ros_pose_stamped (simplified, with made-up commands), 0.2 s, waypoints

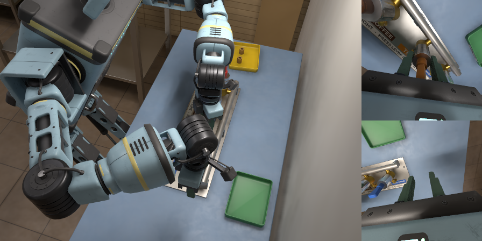R 490 -374 220, 0 0 -100, -6 -100 0, 33. L 466 -91 123, 0 0 -100, 56 -83 0, 39. Base. Camera 573 -822 1033, -16 61 -77, 97 26 0
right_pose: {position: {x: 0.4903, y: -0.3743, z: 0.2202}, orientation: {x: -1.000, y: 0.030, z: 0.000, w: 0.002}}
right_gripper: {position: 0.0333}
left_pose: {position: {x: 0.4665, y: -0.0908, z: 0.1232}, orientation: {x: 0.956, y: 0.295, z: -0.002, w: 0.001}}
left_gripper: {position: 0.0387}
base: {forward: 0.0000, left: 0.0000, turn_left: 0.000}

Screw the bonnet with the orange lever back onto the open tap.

right_pose: {position: {x: 0.4903, y: -0.3744, z: 0.2205}, orientation: {x: -1.000, y: 0.029, z: -0.001, w: 0.001}}
left_pose: {position: {x: 0.4669, y: -0.0910, z: 0.1234}, orientation: {x: 0.994, y: -0.108, z: -0.002, w: 0.000}}
left_gripper: {position: 0.0292}
base: {forward: -0.0009, left: 0.0005, turn_left: 0.000}
